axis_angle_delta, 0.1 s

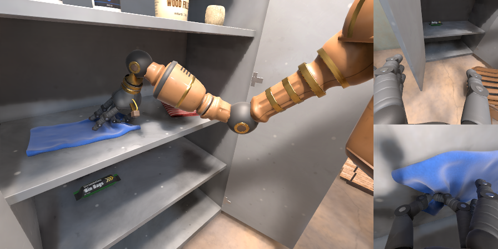R 687 -419 779, 41 -16 -90, 72 66 21, 0, tips 0 -14 144, 23 84 142, 0 2 139, -23 84 143. L 403 342 642, 43 -80 -41, -89 -46 -1, 126, tips 0 76 145, 23 -74 147, 0 -74 147, -23 -74 147. Camera 435 136 1074, 2 -89 -46, -100 -5 7

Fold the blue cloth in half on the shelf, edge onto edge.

right position: 0.0 0.0 1.1; rotation: -0.90 -0.17 -0.40 6.2; thumb: 0.0 3.0 -1.8; index: 0.0 -0.5 0.2; middle: 0.0 -3.1 -2.1; ring: 0.0 0.4 -0.3
left position: 0.1 0.0 0.0
